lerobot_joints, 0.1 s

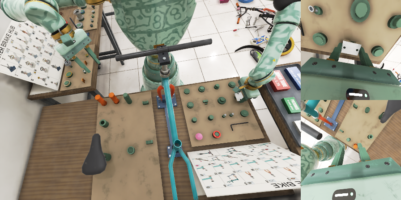R joints 108 85 -84 139 129 -97 39, 358 -285 384, 24 24 -94, 71 -70 0, 42. L joints 71 60 -105 84 95 -60 -44, 434 413 32, 0 0 -100, -100 -1 0, 51. Torso joints 321. Base. Camera 746 -36 787, -44 -7 -90, 10 99 -13
{"right_j1.pos": 108.2, "right_j2.pos": 84.9, "right_j3.pos": -84.3, "right_j4.pos": 138.8, "right_j5.pos": 128.9, "right_j6.pos": -96.6, "right_j7.pos": 39.2, "right_grip.pos": 38, "left_j1.pos": 71.3, "left_j2.pos": 60.0, "left_j3.pos": -104.8, "left_j4.pos": 83.9, "left_j5.pos": 94.5, "left_j6.pos": -60.1, "left_j7.pos": -43.7, "left_grip.pos": 47, "t1.pos": 320.7, "forward.pos": 0.0, "left.pos": 0.0, "turn_left.pos": 0.0}

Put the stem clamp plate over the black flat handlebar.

{"right_j1.pos": 108.2, "right_j2.pos": 84.9, "right_j3.pos": -84.3, "right_j4.pos": 138.8, "right_j5.pos": 128.9, "right_j6.pos": -96.6, "right_j7.pos": 39.1, "right_grip.pos": 38, "left_j1.pos": 73.9, "left_j2.pos": 62.8, "left_j3.pos": -104.2, "left_j4.pos": 88.1, "left_j5.pos": 95.6, "left_j6.pos": -64.0, "left_j7.pos": -41.8, "left_grip.pos": 38, "t1.pos": 320.8, "forward.pos": 0.0, "left.pos": 0.0, "turn_left.pos": 0.0}
